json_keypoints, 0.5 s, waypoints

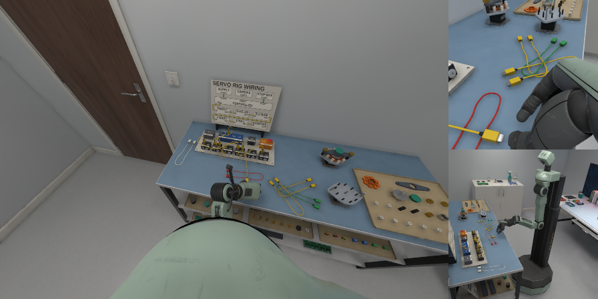R 451 -186 59, 55 -13 -83, -29 -95 -5, 6, tips 20 38 148, 21 74 150, 8 53 89, -14 48 80. Base. Head -8 50. Camera 105 -10 778, 64 -9 -76, -13 -99 0
{"arm": {"points": [384.8, -170.3, 158.4, 454.6, -173.1, 60.0, 446.9, -198.1, 58.7], "thumb": [19.5, 38.2, 148.4], "index": [21.3, 74.2, 150.0], "middle": [8.1, 52.6, 89.4], "ring": [-13.8, 48.4, 79.9]}, "base": [0.0, 0.0, 0.000], "head": [-0.133, 0.869]}

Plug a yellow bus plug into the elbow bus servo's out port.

{"arm": {"points": [452.2, -185.8, 143.2, 502.8, -181.0, 33.6, 495.0, -208.0, 32.4], "thumb": [19.5, 36.2, 148.4], "index": [20.3, 76.2, 150.0], "middle": [7.8, 52.2, 89.1], "ring": [-13.7, 48.4, 80.1]}, "head": [-0.131, 0.869]}
